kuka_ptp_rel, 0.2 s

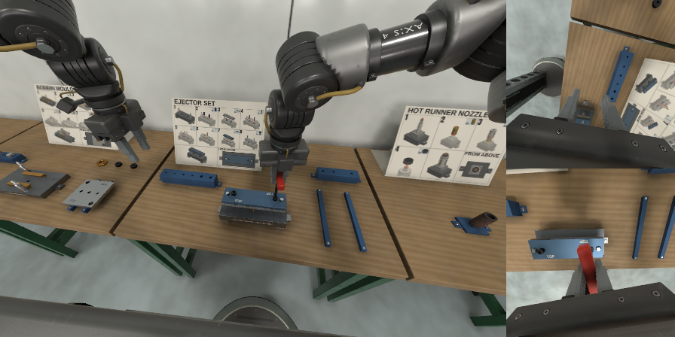R joints 123 6 -107 109 -66 26 5, 445 -36 218, 0 0 -100, 15 -99 0, 18. L joints 143 43 -129 115 -76 33 60, 452 345 285, 0 0 -100, 100 -6 0, 40. Torso joints 732. Base. Camera 130 7 579, 69 6 -72, 9 -100 0

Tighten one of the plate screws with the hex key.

R: PTP_REL {A1 -0.88, A2 0.18, A3 1.42, A4 0.04, A5 -1.65, A6 -0.43, A7 12.71}
R: GRIP(0.0)
L: PTP_REL {A1 0.04, A2 0.04, A3 0.01, A4 0.07, A5 -0.01, A6 0.00, A7 0.03}
